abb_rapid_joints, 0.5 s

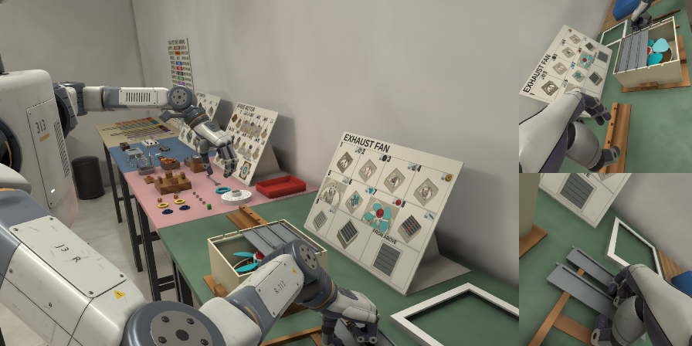R joints 53 36 -79 94 25 -58 63, 590 -119 807, 4 1 -100, 99 14 4, 21, tips 17 22 106, 17 72 107, 6 44 74, -10 40 66, -22 39 60. L joints 98 99 -104 114 105 -52 -32, 420 420 1000, 0 0 -100, -77 64 0, 42, tips 15 -19 124, 23 -76 125, 6 -75 125, -10 -40 66, -21 -39 59. Torso joints 731. Base. Camera 353 -762 1346, 14 95 -29, 98 -17 -8
T_ROB_R: MoveAbsJ [52.7,35.8,-79.2,94.1,24.7,-58.1,62.8], vmax, fine, tool0;
T_ROB_R: g_MoveTo 20.6;
T_ROB_R: Set_thumb [16.7,22.1,106.3];
T_ROB_R: Set_index [16.8,71.6,107.5];
T_ROB_R: Set_middle [6.2,43.7,74.1];
T_ROB_R: Set_ring [-9.8,40.5,65.8];
T_ROB_R: Set_little [-21.5,39.1,59.6];
T_ROB_L: MoveAbsJ [98.2,99.2,-103.6,114.2,105.0,-52.5,-31.6], vmax, fine, tool0;
T_ROB_L: g_MoveTo 41.9;
T_ROB_L: Set_thumb [14.9,-18.6,124.0];
T_ROB_L: Set_index [23.4,-75.6,125.3];
T_ROB_L: Set_middle [6.1,-75.3,125.3];
T_ROB_L: Set_ring [-9.8,-39.8,65.7];
T_ROB_L: Set_little [-21.4,-39.4,59.4];
Set_torso [730.7];
Set_base [0.0,0.0,0.0];

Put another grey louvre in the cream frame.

T_ROB_R: MoveAbsJ [51.8,36.5,-79.2,95.7,23.6,-58.5,63.6], vmax, fine, tool0;
T_ROB_R: g_MoveTo 19.3;
T_ROB_R: Set_thumb [17.2,24.5,106.2];
T_ROB_R: Set_index [17.3,69.1,107.4];
T_ROB_R: Set_middle [6.2,43.8,73.7];
T_ROB_R: Set_ring [-9.9,40.5,65.2];
T_ROB_R: Set_little [-21.0,39.1,59.2];
T_ROB_L: g_MoveTo 42.0;
T_ROB_L: Set_thumb [15.1,-18.6,124.0];
T_ROB_L: Set_index [23.5,-76.3,125.2];
T_ROB_L: Set_middle [6.2,-75.1,125.1];
T_ROB_L: Set_ring [-9.8,-39.7,65.6];
T_ROB_L: Set_little [-21.2,-39.4,59.5];
Set_base [0.0,0.1,0.0];
